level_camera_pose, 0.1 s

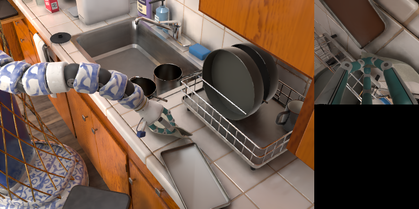R 49 881 843, 65 76 1, -45 37 81, 1, tips 0 -5 146, 7 2 146, -10 8 147. Camera 964, 0 67 74, 100 0 0
R512720461565576501455537581001t500500500i500500500m500500500

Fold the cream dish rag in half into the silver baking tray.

R512719460570572501455543579023t500522486i474487480m527483479
